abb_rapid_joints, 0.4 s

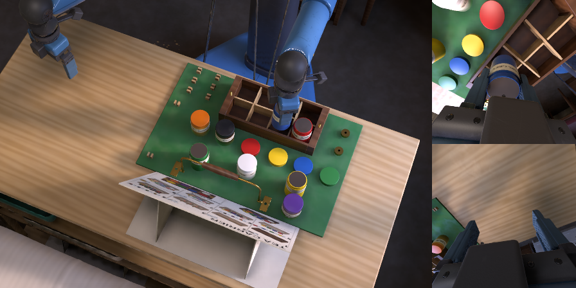R joints 9 31 79 0 -109 2, 602 -302 233, 0 0 -100, -20 -98 0, 94. L joints 7 -5 108 0 -103 -62, 400 257 129, 0 0 -100, -81 -58 0, 49. Torso joints 815. Base. Camera 1191 489 1614, -38 -21 -90, -48 88 0
T_ROB_R: MoveAbsJ [9.3,30.7,78.8,-0.2,-109.4,2.4], vmax, fine, tool0;
T_ROB_R: g_MoveTo 94.0;
T_ROB_L: MoveAbsJ [7.4,-5.1,108.5,0.1,-103.4,-61.8], vmax, fine, tool0;
T_ROB_L: g_MoveTo 48.9;
Set_torso [815.0];
Set_base [0.0,0.0,0.0];

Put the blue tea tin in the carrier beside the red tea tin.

T_ROB_L: MoveAbsJ [7.4,-5.3,103.9,0.1,-98.6,-61.8], vmax, fine, tool0;
T_ROB_L: g_MoveTo 37.8;
Set_base [0.2,-0.1,0.0];
